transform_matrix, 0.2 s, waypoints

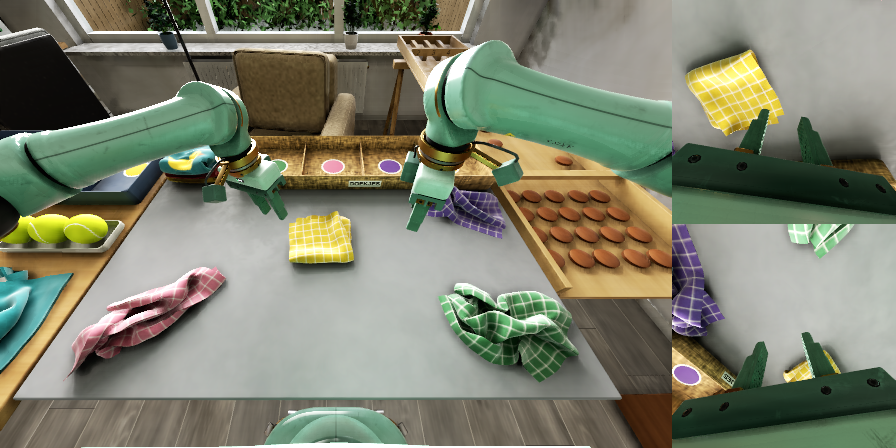R 488 -149 892, 0 0 -100, -93 36 0, 46. L 540 135 844, -1 -20 -98, 48 86 -18, 39. Base. Head 0 52. Camera 216 0 1205, 62 0 -78, 0 -100 0
right matrix: -0.364 -0.932 -0.003 0.488 -0.932 0.364 0.001 -0.149 0.001 0.003 -1.000 0.892; gripper: 0.046
left matrix: -0.880 0.475 -0.006 0.540 0.467 0.862 -0.197 0.135 -0.088 -0.176 -0.980 0.844; gripper: 0.039
base: 0.000 0.000 0.000
head: -0.002 0.901

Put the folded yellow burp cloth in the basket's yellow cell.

right matrix: -0.359 -0.933 -0.002 0.488 -0.933 0.359 -0.001 -0.149 0.002 0.002 -1.000 0.892
left matrix: -0.790 0.612 -0.012 0.530 0.603 0.775 -0.187 0.137 -0.106 -0.155 -0.982 0.853; gripper: 0.041
base: 0.000 0.001 0.000
head: -0.003 0.900
